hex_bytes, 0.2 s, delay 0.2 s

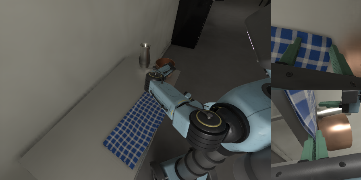R 318 743 668, -66 0 75, 0 -100 0, 3. L 156 710 754, -39 88 27, 56 0 83, 57. Camera 743, -1 73 68, 100 1 0

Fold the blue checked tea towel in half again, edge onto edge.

800800800800800800FFF7F57FC83A8008008007B7
